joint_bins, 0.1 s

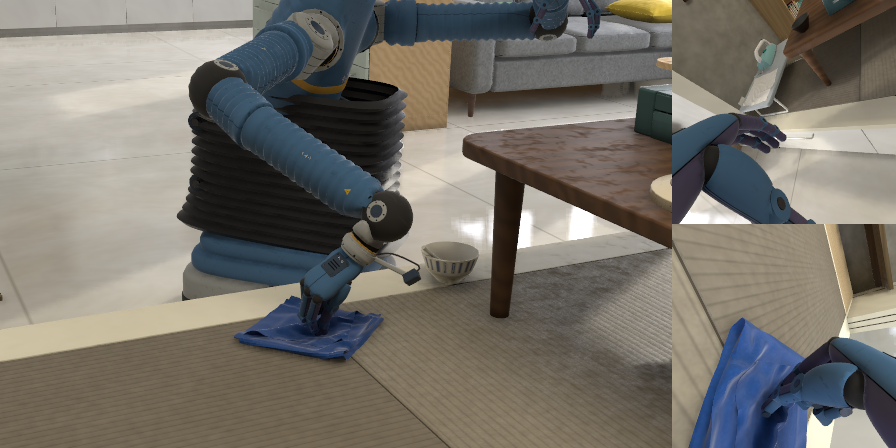R joints 77 90 -65 68 68 -99 97, 455 -1016 17, -27 26 -93, -57 -82 -7, 0, tips 16 34 144, 15 44 143, 6 37 74, -9 36 58. L joints 120 21 -58 114 62 -116 76, 703 -28 426, 0 0 -100, -100 0 0, 116, tips 15 27 139, 23 -111 142, 6 -111 142, -10 -112 137. Torso joints 10. Camera 992 -2520 749, -31 90 -32, 94 33 2

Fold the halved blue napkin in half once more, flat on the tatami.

127 128 128 126 127 134 130 0 128 128 128 128 128 128 128 128 128 128 128 128 128 128 128 128 128 128 128 255 128 128 128 128 128 128 128 128 128 128 128 128 128
